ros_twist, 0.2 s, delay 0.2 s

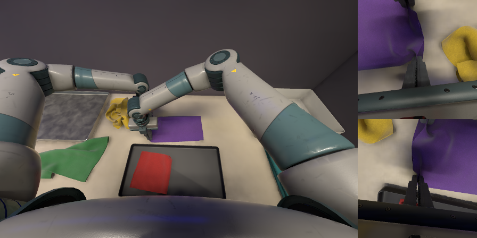R 445 178 24, 0 -1 -100, 10 -100 1, 5. L 580 191 32, 0 0 -100, -10 100 0, 2. Base. Camera 128 5 676, 56 2 -83, 3 -100 0

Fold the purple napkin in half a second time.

right_twist: {linear: {x: -0.002, y: -0.014, z: 0.044}, angular: {x: 0.00, y: 0.00, z: 0.00}}
right_gripper: {position: 0.006}
left_twist: {linear: {x: 0.005, y: -0.015, z: 0.035}, angular: {x: 0.00, y: 0.00, z: 0.00}}
left_gripper: {position: 0.003}
cmd_vel: {linear: {x: 0.000, y: 0.000}, angular: {z: 0.00}}
